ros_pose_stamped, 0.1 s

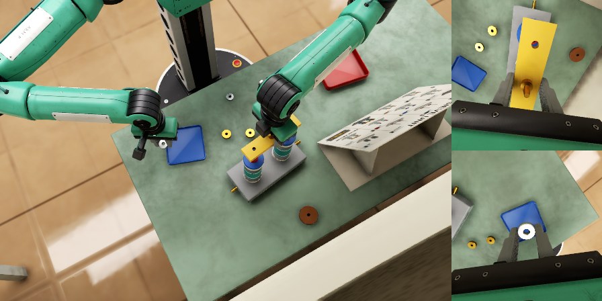R 426 -332 207, 0 0 -100, -57 -82 0, 26. L 591 -82 272, 0 0 -100, 99 11 0, 40. Base. Camera 875 -342 1155, -33 15 -93, 51 86 -5
right_pose: {position: {x: 0.4260, y: -0.3316, z: 0.2069}, orientation: {x: -0.954, y: 0.299, z: 0.000, w: 0.002}}
right_gripper: {position: 0.0260}
left_pose: {position: {x: 0.5909, y: -0.0823, z: 0.2722}, orientation: {x: 0.667, y: 0.745, z: 0.000, w: 0.002}}
left_gripper: {position: 0.0397}
base: {forward: 0.0000, left: 0.0000, turn_left: 0.000}

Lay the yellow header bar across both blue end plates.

right_pose: {position: {x: 0.4259, y: -0.3315, z: 0.2070}, orientation: {x: -0.954, y: 0.299, z: 0.000, w: 0.002}}
right_gripper: {position: 0.0005}
left_pose: {position: {x: 0.5900, y: -0.0816, z: 0.2712}, orientation: {x: 0.667, y: 0.745, z: 0.000, w: 0.002}}
left_gripper: {position: 0.0259}
base: {forward: -0.0001, left: 0.0000, turn_left: 0.000}
